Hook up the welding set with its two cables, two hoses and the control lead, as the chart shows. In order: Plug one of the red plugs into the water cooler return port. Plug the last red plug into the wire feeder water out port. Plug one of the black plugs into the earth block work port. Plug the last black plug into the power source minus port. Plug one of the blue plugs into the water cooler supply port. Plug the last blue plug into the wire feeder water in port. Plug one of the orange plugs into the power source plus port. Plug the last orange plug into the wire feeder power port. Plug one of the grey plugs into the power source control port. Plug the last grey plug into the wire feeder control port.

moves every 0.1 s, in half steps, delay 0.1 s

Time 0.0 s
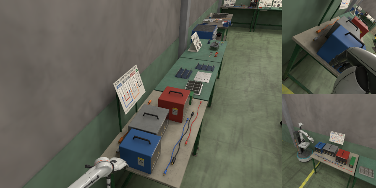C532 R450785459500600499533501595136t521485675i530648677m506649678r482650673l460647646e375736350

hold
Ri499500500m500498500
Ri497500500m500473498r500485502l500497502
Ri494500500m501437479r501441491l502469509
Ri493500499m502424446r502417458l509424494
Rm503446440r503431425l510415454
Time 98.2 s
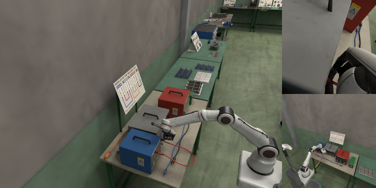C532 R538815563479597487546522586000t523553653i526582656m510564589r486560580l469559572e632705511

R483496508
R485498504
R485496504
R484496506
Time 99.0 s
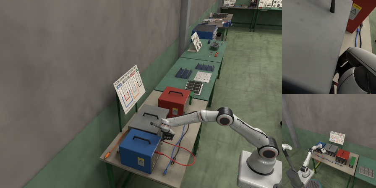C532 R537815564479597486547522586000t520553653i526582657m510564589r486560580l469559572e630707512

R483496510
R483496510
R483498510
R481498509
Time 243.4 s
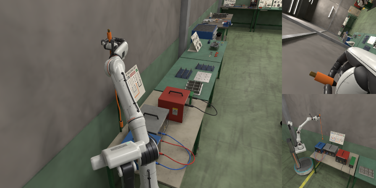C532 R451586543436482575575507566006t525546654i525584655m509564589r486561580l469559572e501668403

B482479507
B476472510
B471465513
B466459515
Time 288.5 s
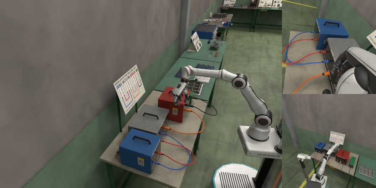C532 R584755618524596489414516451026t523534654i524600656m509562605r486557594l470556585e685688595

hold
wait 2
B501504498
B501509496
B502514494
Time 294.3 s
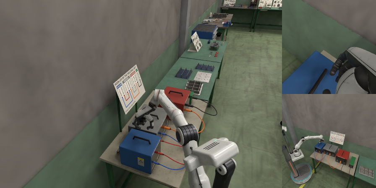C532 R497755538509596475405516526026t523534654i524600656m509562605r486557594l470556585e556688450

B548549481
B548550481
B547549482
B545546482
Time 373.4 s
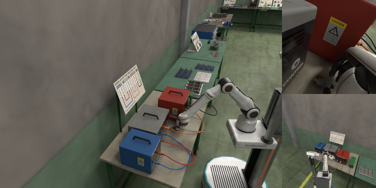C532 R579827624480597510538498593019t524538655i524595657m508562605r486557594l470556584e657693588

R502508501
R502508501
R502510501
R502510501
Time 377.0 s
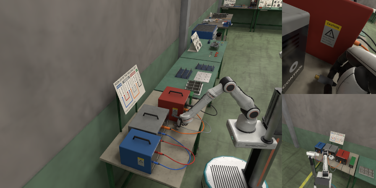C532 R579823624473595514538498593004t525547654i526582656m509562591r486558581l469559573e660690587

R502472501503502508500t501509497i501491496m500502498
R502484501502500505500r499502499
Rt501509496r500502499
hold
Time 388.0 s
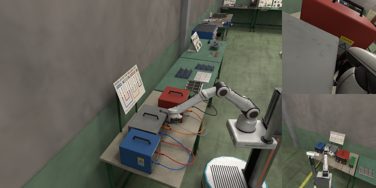C532 R562814625485598512549497587015t524541654i525592657m509562605r486558593l470556584e650701589

Rt500499500i499501500r500499501
R503492497t500495500i499505500l500500501
R507482494
R512466492
R519456491
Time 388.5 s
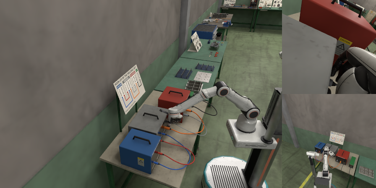C532 R562812624485598512549497587021t524537654i524597657m509562605r486557594l470556585e651700588

R530444487
R543436482501500503500t500501500i500499500
R559434476503500503500t499495501i499505500
R572440471504500506500t495491510i498510510
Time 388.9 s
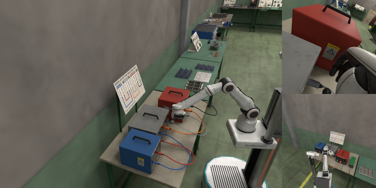C532 R570800620483598512548498587022t524536654i524597657m509562605r486557594l469556585e659692587

R581448466506500507500t497488517i498515520
R586454464506500507500t499487518i499511517
R582460464504502506500t503485511i500514509
R576464468502502505500t501481505i500516502
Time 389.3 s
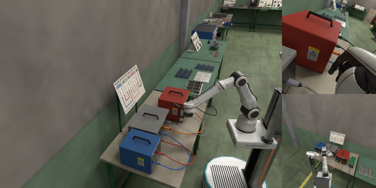C532 R586789613476596516548498588046t521520674i522614676m509562605r486557594l469556585e676679585

R564470474503502503500t502482502i500519501
R554476478504502502500t501483500i500518500
R538484484502500501500t500484500i500513500
R523490493t498485499i500511499
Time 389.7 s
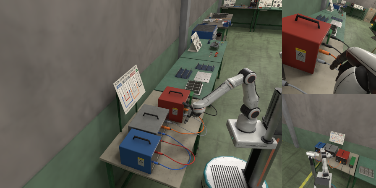C532 R599783607473594518549497587081t523497677i521638678m509562605r486557594l469556585e690672584

R512494497t498490498i500508498
hold
R502500501500502500500
hold
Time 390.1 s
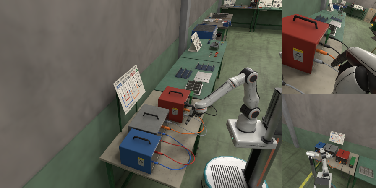C532 R601782606473595518549497587099t521485675i521648676m509562605r486557594l469556585e693671585

hold
hold
hold
hold
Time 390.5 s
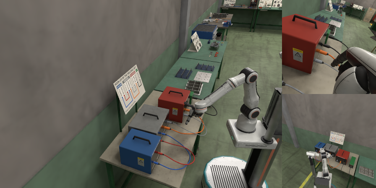C532 R601782606473594518549497587099t521484675i521648676m509562605r486557594l469556585e693671585

hold
hold
hold
hold
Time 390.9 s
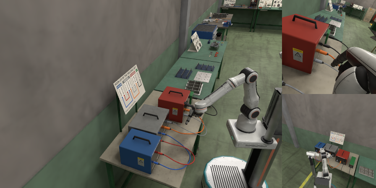C532 R601782606473594518549497587100t521484675i521648676m509562605r486557594l469556585e693671585

hold
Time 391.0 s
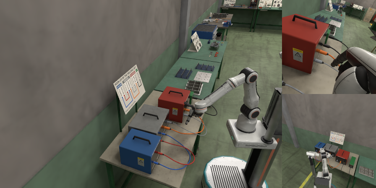C532 R601782606473594518549497587100t521484675i521648676m509562605r486557594l469556585e693671585

hold
hold
hold
hold
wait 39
done
